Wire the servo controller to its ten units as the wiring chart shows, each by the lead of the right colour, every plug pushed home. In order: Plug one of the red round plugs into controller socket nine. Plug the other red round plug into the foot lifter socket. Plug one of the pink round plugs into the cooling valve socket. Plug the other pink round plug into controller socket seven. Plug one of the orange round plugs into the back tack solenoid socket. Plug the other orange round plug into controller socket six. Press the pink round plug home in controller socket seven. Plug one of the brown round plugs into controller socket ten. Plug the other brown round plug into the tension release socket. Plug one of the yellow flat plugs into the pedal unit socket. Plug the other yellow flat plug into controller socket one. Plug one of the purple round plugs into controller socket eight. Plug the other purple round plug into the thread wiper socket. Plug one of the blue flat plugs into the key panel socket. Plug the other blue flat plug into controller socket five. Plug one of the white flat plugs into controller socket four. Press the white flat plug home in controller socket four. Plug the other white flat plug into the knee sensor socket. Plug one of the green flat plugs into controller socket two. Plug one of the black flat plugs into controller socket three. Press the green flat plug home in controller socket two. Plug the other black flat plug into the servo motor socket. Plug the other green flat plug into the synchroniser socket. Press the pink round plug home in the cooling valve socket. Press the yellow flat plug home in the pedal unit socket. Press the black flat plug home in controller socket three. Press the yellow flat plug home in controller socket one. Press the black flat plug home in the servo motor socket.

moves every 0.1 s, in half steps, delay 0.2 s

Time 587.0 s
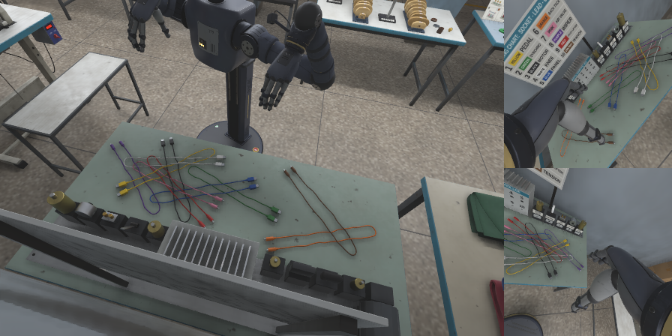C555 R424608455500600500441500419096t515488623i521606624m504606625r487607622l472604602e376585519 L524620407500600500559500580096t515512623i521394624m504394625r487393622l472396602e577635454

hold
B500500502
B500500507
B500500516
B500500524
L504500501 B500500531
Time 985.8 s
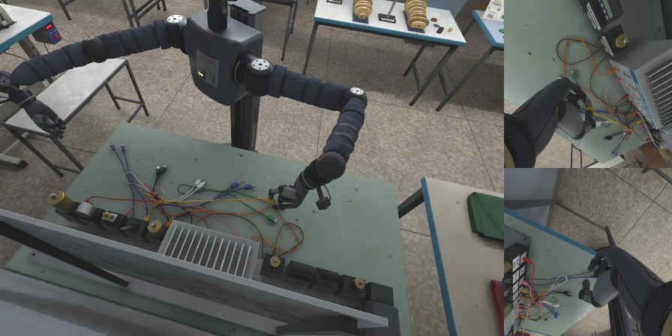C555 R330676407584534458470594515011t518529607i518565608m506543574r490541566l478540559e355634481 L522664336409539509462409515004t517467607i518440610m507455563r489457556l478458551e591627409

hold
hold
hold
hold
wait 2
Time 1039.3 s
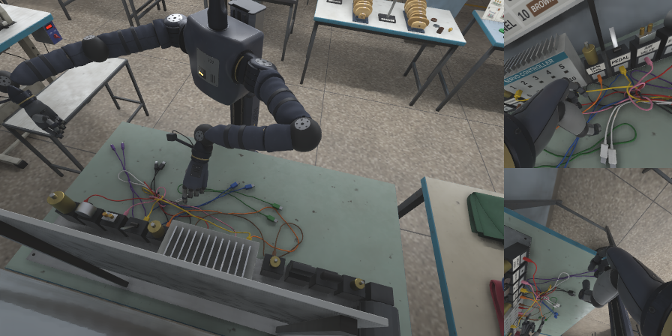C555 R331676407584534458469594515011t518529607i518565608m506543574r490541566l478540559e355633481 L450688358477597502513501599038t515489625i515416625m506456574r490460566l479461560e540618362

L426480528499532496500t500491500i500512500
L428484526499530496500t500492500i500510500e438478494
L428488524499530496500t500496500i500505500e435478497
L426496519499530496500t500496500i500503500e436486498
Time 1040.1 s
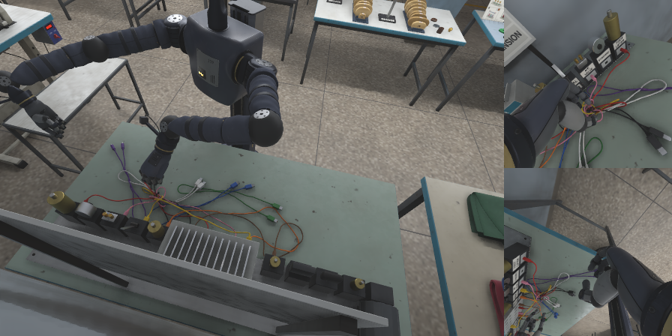C555 R331676407584534458470594515011t518529607i518565608m506543574r490541566l478540559e355634481 L419685367488599508555500584008t516470623i516438624m506456574r490460566l479461559e512611360

L431514512496530499500t499506502i498492502m500500501r500500501l500500501
L431518512497530497500e439504510
L429520511497530497500
L433530510496528499500
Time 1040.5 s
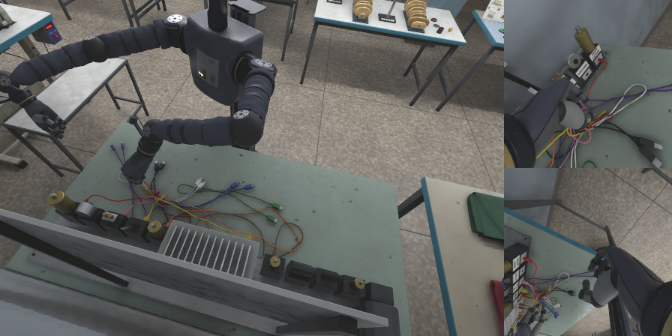C555 R331676407584534458469594515011t518529607i518565608m506543574r490541566l478540559e355634481 L404689369492599508572500569007t515469624i515437625m506456574r490460566l478461559e499613361

L442542510496524499500
L466550505499514499500
L489552503
L501542499e492522500
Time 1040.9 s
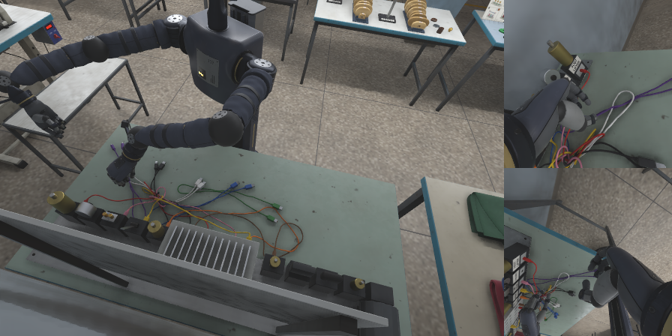C555 R330676407584534458470594515011t518529607i518565608m506543574r490541566l478540559e355634481 L392697371496600507583500556011t515472624i515435625m506456574r490460566l478461560e488618363

L501528499
L500514500
hold
hold
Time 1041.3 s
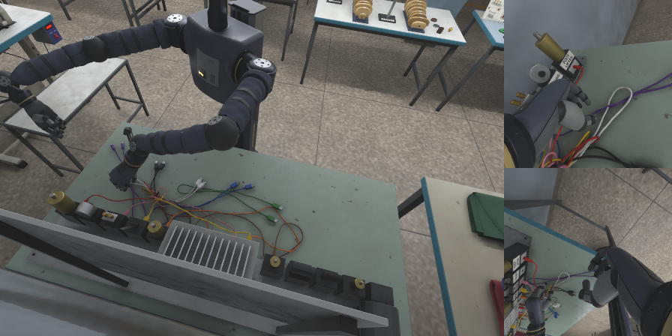C555 R331676407584534458469594515011t518529607i518565608m506543574r490541566l478540559e355634481 L392704371495600507583500556011t515472624i515435625m506456574r490460566l478461560e486621363

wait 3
L501500499t500498500
L501502499t501489498i501508498m500500499r500500499l501500499
L501504499t500497500i500502500m500501500r500500501l501500500
L501506496t501493498i501506498m500500499r500500499
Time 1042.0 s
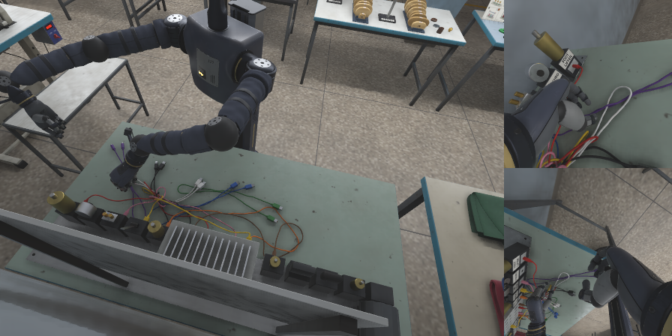C555 R331676407584534458470594515011t518529607i518565608m506543574r490541566l478540559e355634481 L392704371495600507583500556010t515470624i515435625m506456574r490460566l478461560e486622363

L501506496t502483494i503516494m500500497r500500497l500500498
L501508496t500499500i500501500m500499500r500500499l499500500
L501508496t500494498i500505499m500500499r500500499l500500499
L501510496t498510503i498492503m500500502r500500502l500500501
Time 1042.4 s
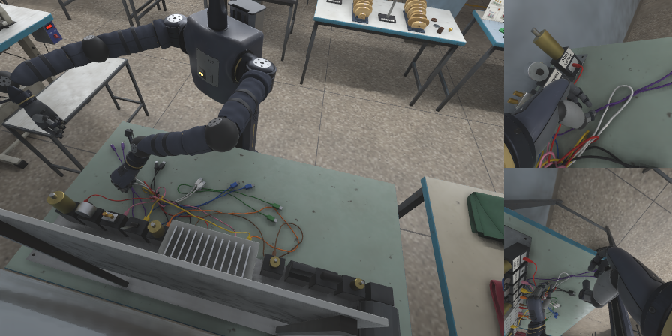C555 R331676407584534458470594515011t518529607i518565608m506543574r490541566l478540559e355634481 L392705370495600507583500556000t516458621i517447622m506456572r490460564l479461558e487623363

L501510496t499509502
L503510497
L503510497499502501500t500503501
L501510496
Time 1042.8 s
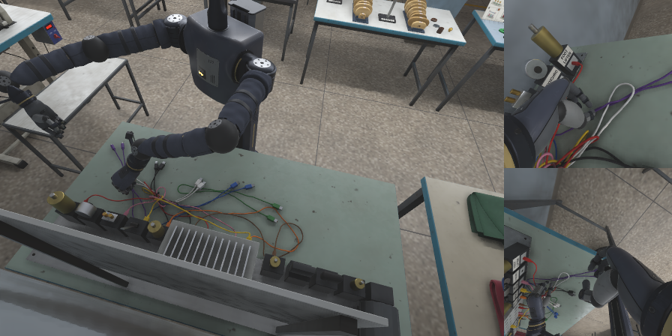C555 R331676407584534458470594515011t518529607i518565608m506543574r490541566l478540559e355634481 L393707369495600507583500556004t515466624i516439625m506456574r490460566l478461559e487624363

L500508497500500500500
L500508500
L501506501
L501504501
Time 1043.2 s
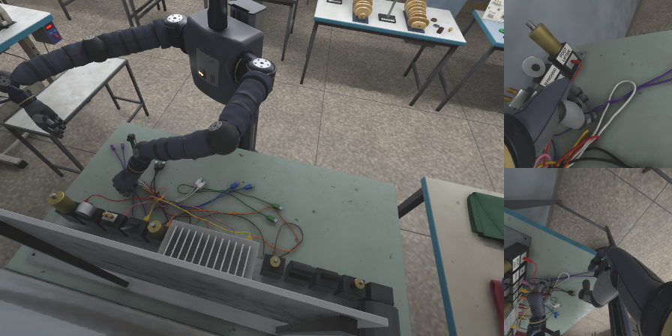C555 R331676407584534458470594515011t518529607i518565608m506543574r490541566l478540559e355634481 L393709369495600507583500555006t515468625i515439625m506456574r490460566l478461559e487625363

L500502500
hold
hold
hold
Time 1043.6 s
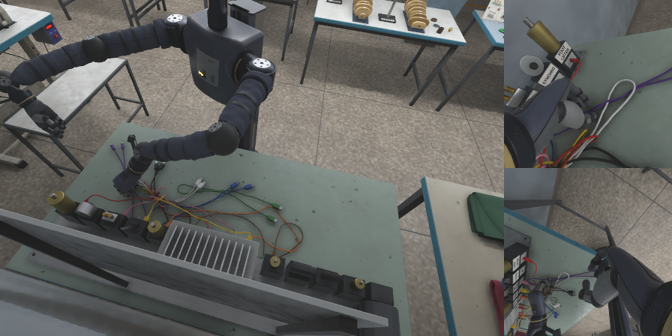C555 R331676407584534458470594515011t518529607i518565608m506543574r490541566l478540559e355634481 L393710369495600507583500555006t515468625i515439625m506456574r490460566l478461559e487626363

Lt500494500i500504501
hold
Lt500494500i501506500
Lt500494499i501508499
Lt500495500i501507499
Lt500495500i501506499
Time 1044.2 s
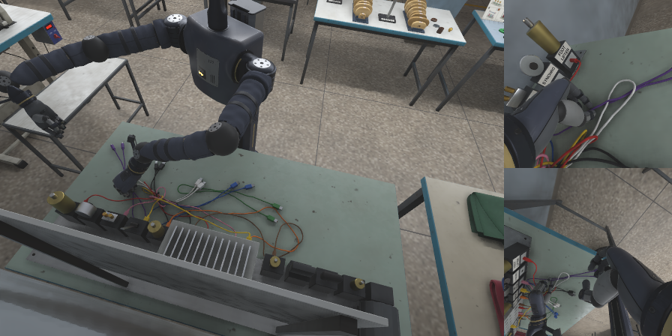C555 R331676407584534458470594515011t518529607i518565608m506543574r490541566l478540559e355634481 L393710369495600507583500555000t515462625i516444626m506456574r490460566l478461559e487626363

Lt500493499i501507498
Lt500492499
Lt500492497i501509497
Lt501483493i503519493m500500498r500500498l501500498
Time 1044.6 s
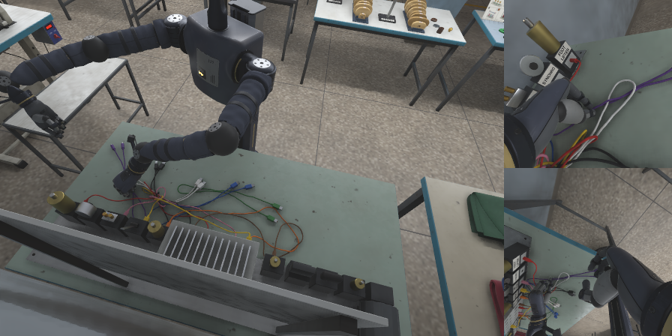C555 R331676407584534458470594515011t518529607i518565608m506543574r490541566l478540559e355634481 L393710369495600507583500555000t515460626i516445626m506456574r490460566l478461559e487626363

Lt503474488i505528488m500500497r500500497
Lt503471487i506529486m500500497r500500497l501500497
Lm500500497r500500497
Lm500500497r500500497l500500498
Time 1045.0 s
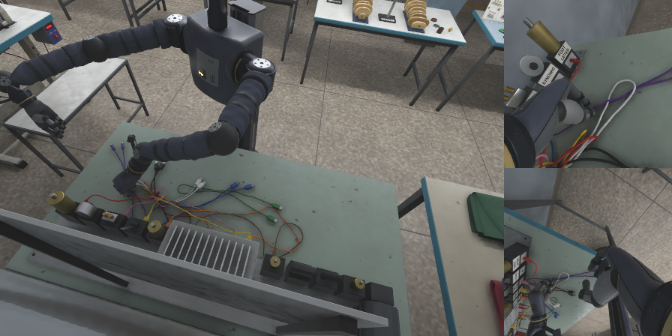C555 R331676407584534458470594515011t518529607i518565608m506543574r490541566l478540559e355634481 L393710369495600507583500555000t515461626i516447626m506456572r490460564l479461557e487626363

Lm500500497r500500497l500500498
Lm500500497r500500497l500499498
Lm500500497r500499497l500499498
Lt503474488i505525488m500500499r500500499l500500499
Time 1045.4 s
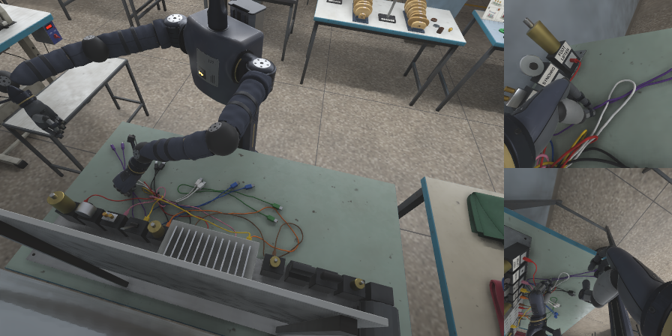C555 R331676407584534458470594515011t518529607i518565608m506543574r490541566l478540559e355634481 L393710369495600507583500555000t515461625i516447626m506456568r490460560l479461555e487626363

Lt501487494i502512495m500500503r500500502l500500502
Lt500503498i500496499m500500506r500500504l500501504
Lt500508499i499491499m500500507r500500503
Lt500509500i499490500r500500502
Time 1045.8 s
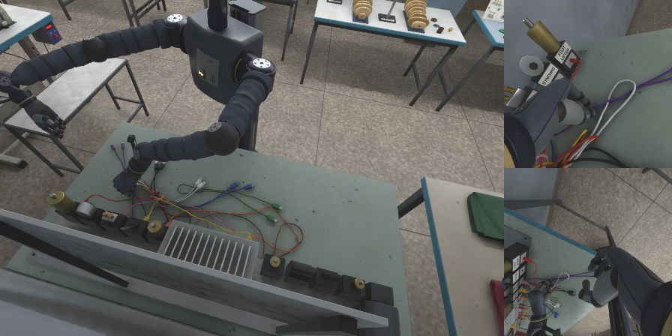C555 R331676407584534458470594515011t518529607i518565608m506543574r490541566l478540559e355634481 L393710369495600507583500555000t515462624i516446626m506456569r490460561l479460555e487626363

Li499492500r500500502l500500502
Lt500502500i500497500r500500502
Lr500500502l500500502
Li500501500r500500502
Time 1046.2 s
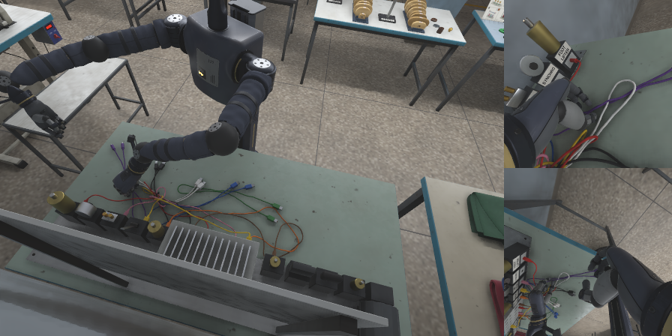C555 R331676407584534458470594515011t518529607i518565608m506543574r490541566l478540559e355634481 L393710369495600507583500555008t515470624i516437625m506456574r490460564l478461559e487626363

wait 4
L501502501
L501504501
L500504500
L499502499
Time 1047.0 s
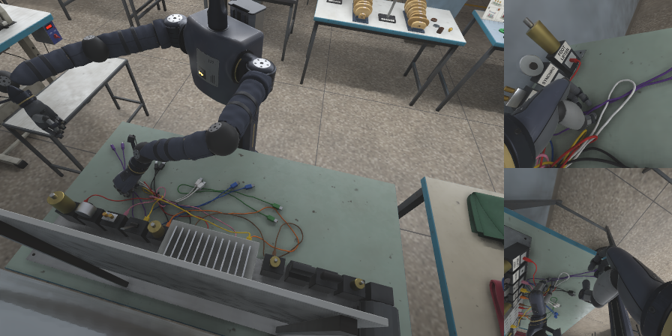C555 R331676407584534458470594515011t518529607i518565608m506543574r490541566l478540559e355634481 L393710369495600507583500555008t515470624i516437625m506456574r490460566l478461559e487626363

L500502500t500499500
L501504501t500493498i500506498m500500499r500500499l501500499
L500500500t501488497i502511497m500500497r500500497l501500497
Lt501486496i502512496
Lm500500497r500500497l501500497
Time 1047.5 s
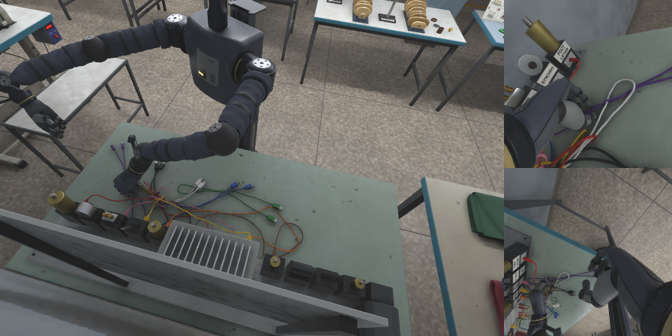C555 R331676407584534458469594515011t518529607i518565608m506543574r490541566l478540559e355634481 L393711369495600507583500555000t515464623i516443623m506456573r490460564l479461558e487627363

Lt501492498i501507498m500500497r500500497
Lm500500497r500500497l500500498
Lt501492497m500500497r500500497l500500498
Lt501492498m500500497r500500497l500500498
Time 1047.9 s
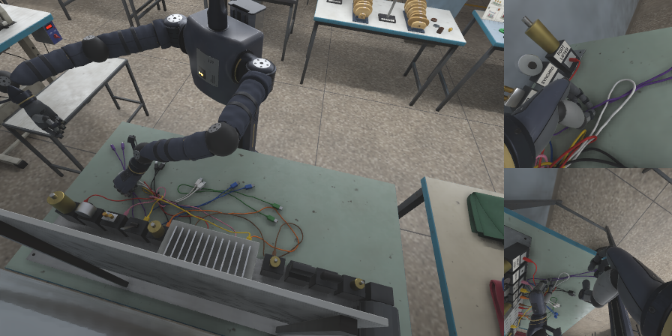C555 R331676407584534458470594515011t518529607i518565608m506543574r490541566l478540559e355634481 L393711369495600507583500555000t516461623i517445623m507456569r491460561l479461555e487627363

Lt501487495i502512495m500500497r500499498l500499498
Lt502481492i503518492m500500497
Lt502480492i503519492m500500497r499499499l500499499
Li503519491m500499498r499499499l500499499
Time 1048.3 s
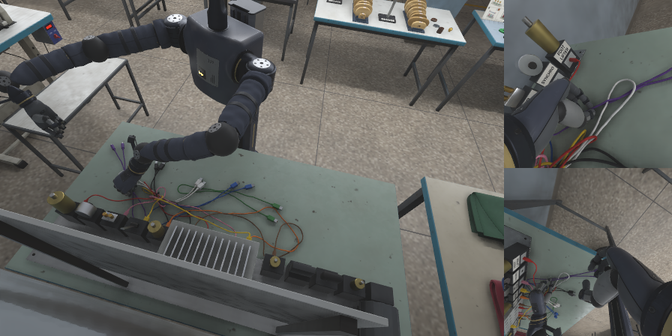C555 R331676407584534458470594515011t518529607i518565608m506543574r490541566l478540559e355634481 L393711369495600507583500555000t516461623i517445624m507456565r491460558l479460552e487627363

Lt501479491i502520491
Lr500499499l500499499
Lr500499499
Lt502478491r500498499
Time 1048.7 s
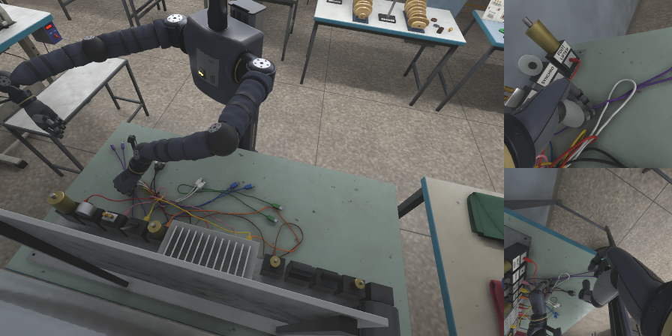C555 R331676407584534458470594515011t518529607i518565608m506543574r490541566l478540559e355634481 L393711369495600507583500555000t515461623i516446624m507455563r490459557l478459551e487627363

Li504520490
hold
Li504521490
hold
Lt502477490
L500496500
L500492500
L501486501
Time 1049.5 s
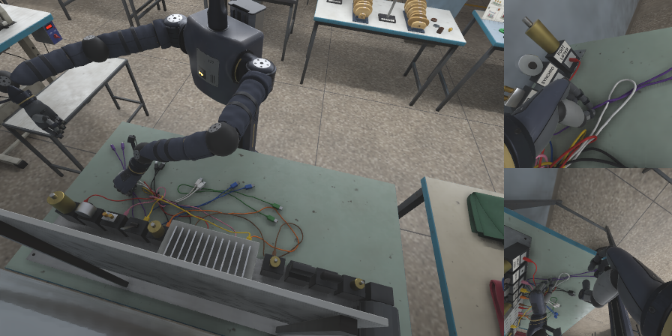C555 R331676407584534458470594515011t518529607i518565608m506543574r490541566l478540559e355634481 L393710369495600507583500555000t516461623i517446624m507455563r490457556l478458551e487626363

L503482500
L501476499
L500472500
L500470500
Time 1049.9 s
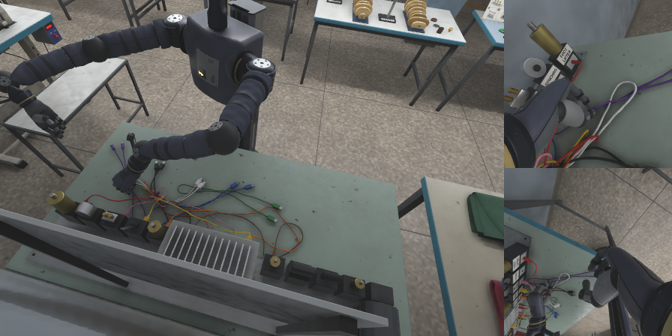C555 R331676407584534458470594515011t518529607i518565608m506543574r490541566l478540559e355634481 L393707369495600507583500555000t516461623i517446624m507455563r490457556l478458551e488624363

L501472501
L501472501
L500472500
L500474500e501478501
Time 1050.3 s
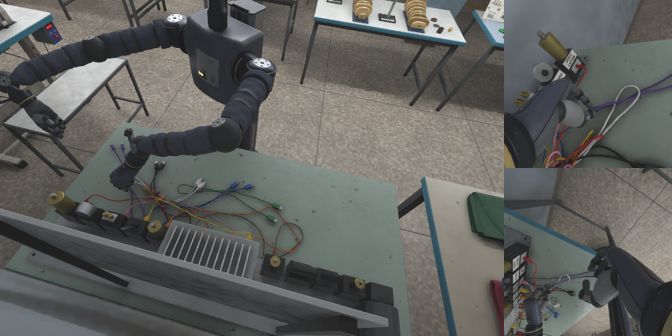C555 R331676407584534458470594515011t518529607i518565608m506543574r490541566l478540559e355634481 L393701369495600507583500555000t516461623i517446624m507455563r490457556l478458551e489621363

L500478500
L499482501
L500490500
L500494500
